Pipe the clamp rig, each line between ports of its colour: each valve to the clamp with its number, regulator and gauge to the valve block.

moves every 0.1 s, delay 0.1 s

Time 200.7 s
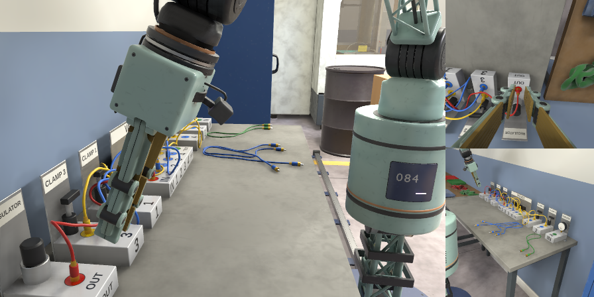C518 R463561363461592501482493402024e558405425

R533493542491508486500
R529498547491508486500
R525500551491508486500
R524500552492508486500
R524500553491508486500
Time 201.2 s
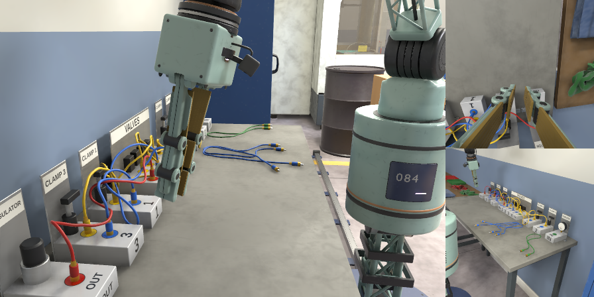C518 R480557383478597490466482408024e562390445

R524500554491508485500
R521501555491508485500
R519503554491508486500
R520505553491508486500
R522505553491508486528
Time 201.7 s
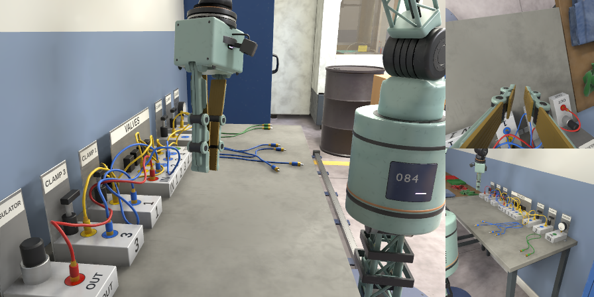C518 R492557411496597475449476417024e560382467

R521506553491508485500
R520506553491508486500
R519507553491507486500
R520509552491507486500
R520510553492508486500
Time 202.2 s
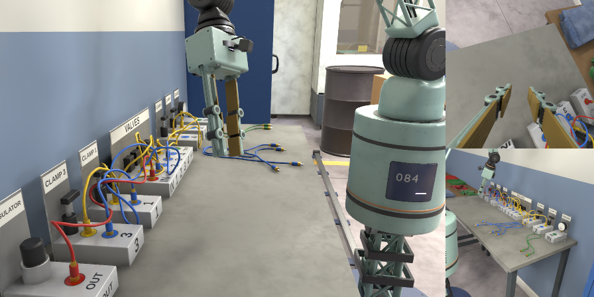C518 R503560438511590458433475430050e552381488

R521509552492508487500
R520509552492507487500
R519511552492507487500
R519512552492507487500
R522512551492507487500
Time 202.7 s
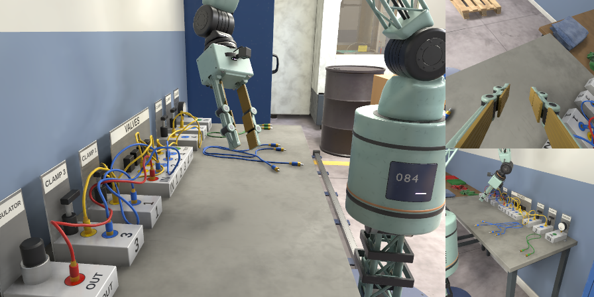C518 R513564465521578441419480445052e540388513

R523513551492506487500
R523514551492506488500
R522516551493506488500
R522518549493506488500
R522522541493505489500
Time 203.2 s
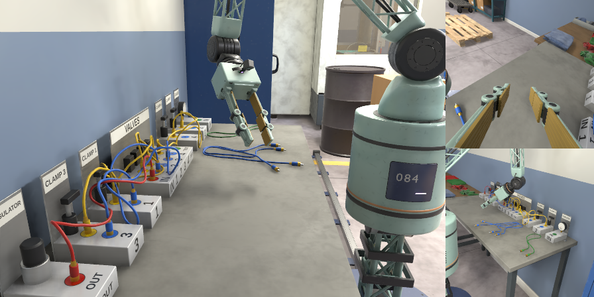C518 R525571491525563426409489459052e529402545

R523525533494504491500
R520525521496503492500
R516522513498502494500
R510517506
R507511502501499498500
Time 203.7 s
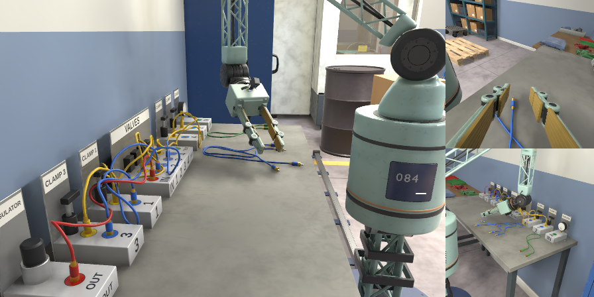C518 R535582506526550417405498469052e522421571

R504505500501499499500
hold
hold
hold
R500510499500498500474
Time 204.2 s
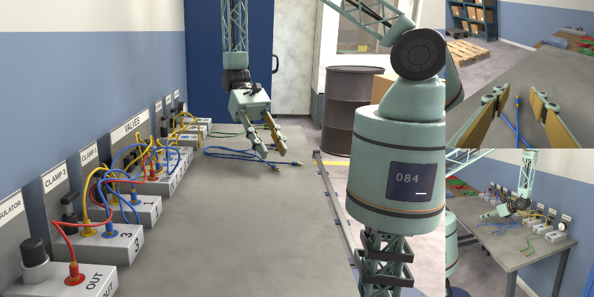C518 R537585506527549418405500468052e520424572

R501519498500496500500
R500522498500496500500
R501517498500497500500
R500511499501499500500
R500507500
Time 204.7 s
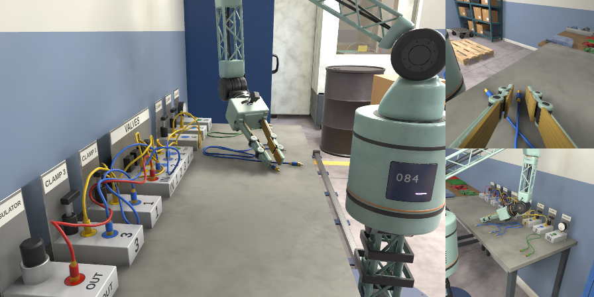C518 R537593506532549419407500463027e514432572

hold
R500501500
hold
R500501500500500500490
R500501500500500500490
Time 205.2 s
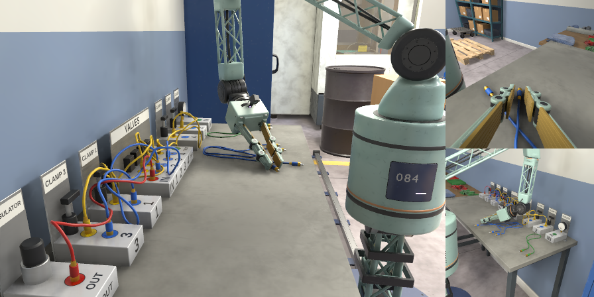C518 R538594505532549419407500463026e513433572

R500501500500500500490
R500501500501500500483
hold
hold
hold
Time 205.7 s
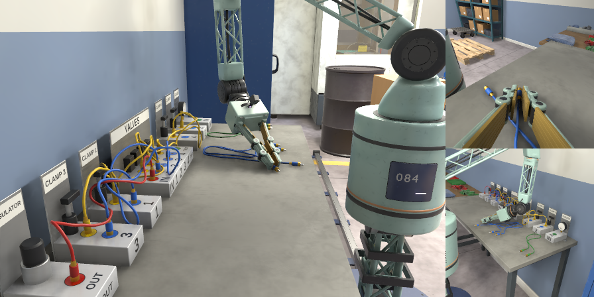C518 R537594505532550419407500463012e513433572

hold
R499491501502499502500
R497481502504497504500
R496475502508493508500
R493477502510490510500
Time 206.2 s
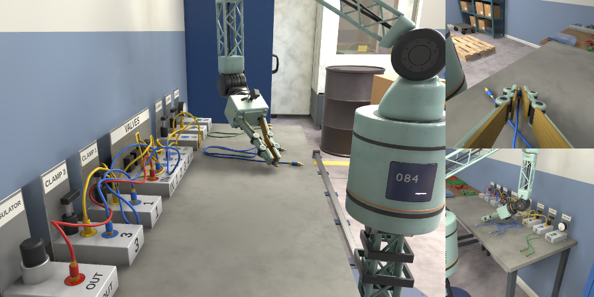C518 R537589506532554422408498461012e516428569

R492477503511488511500
R491477506511489512500
R491478507511489512500
R490480508511490512500
R489482509512490512500
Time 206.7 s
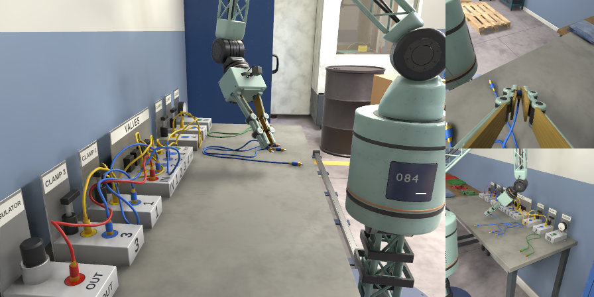C518 R532578509531574441419488443012e531402550

R489482510512490513500
R489483511512490513500
R489484512512490512500
R489485513512490512500
R489486513512490513500
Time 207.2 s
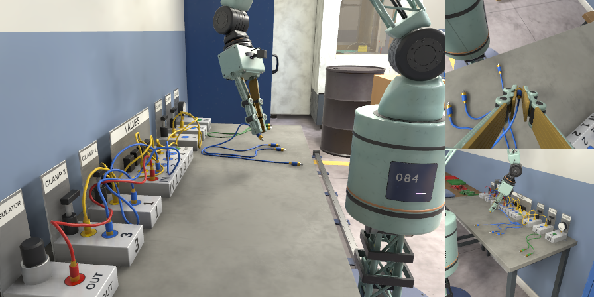C518 R526569515521590462433485427012e549383536

R488487514512490513500
R486488515512491513500
R485489517512491513500
R485489518512491514500
R484491520512491514500
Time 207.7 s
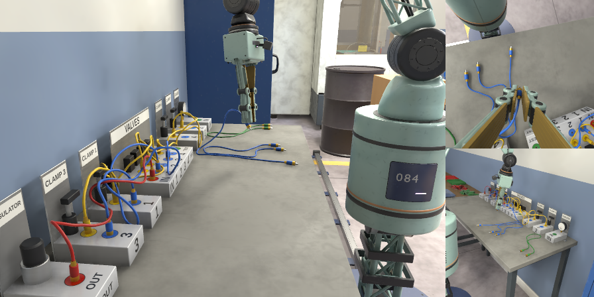C518 R519562523504598483450487414012e565373527

R484494522512491514500
R482497526512491514500
R481499528512491514500
R481501526510493513500
R482504524508494511500
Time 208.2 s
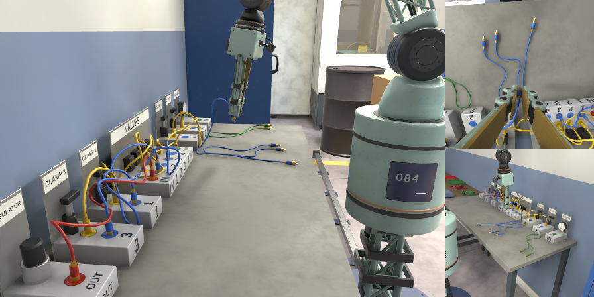C518 R510559535481598500468494405012e574368524

R483506525507495510500
R477512530506494511500
R470520535505493513500
R463527535503492515500
R460531530502493515500
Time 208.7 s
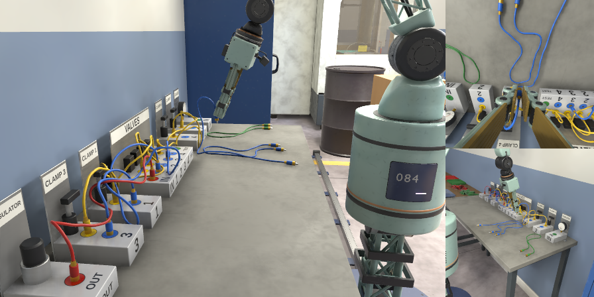C518 R497565549462592506480498402012e566373531

R459529522502495512500
R459525515501497507500
R464516509
R470510506
R478506503
